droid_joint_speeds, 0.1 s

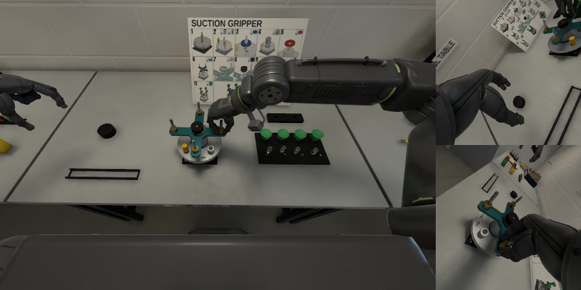R joints 96 40 -96 122 84 -49 10, 414 -5 123, 5 -1 -100, 26 96 0, 11, tips 13 24 105, 20 47 105, 5 49 106, -8 36 48, -18 35 44. L joints 126 103 -100 121 100 -79 -4, 380 400 222, 0 0 -100, -91 42 0, 64, tips 12 -1 105, 20 -78 105, 5 -78 105, -9 -34 56, -18 -33 50. Torso joints 687. Base. Head 0 57. Camera 122 2 494, 54 0 -84, 0 -100 0

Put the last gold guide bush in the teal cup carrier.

[0.00, 0.00, 0.00, 0.00, 0.00, 0.00, 0.00, 0.80, 0.000, -0.019, 0.003, 0.001, 0.011, 0.001, 0.000, 0.000, 0.000, 0.000, 0.000, 0.000, 0.000, 0.000, 0.000, 0.00, 0.00, 0.00, 0.00, 0.00, 0.00, 0.00, 0.20, 0.000, 0.000, 0.000, 0.000, 0.000, 0.000, 0.000, 0.000, 0.000, 0.000, 0.000, 0.000, 0.000, 0.000, 0.000, 0.000, 0.000, 0.000, 0.00, 0.00, 0.00]
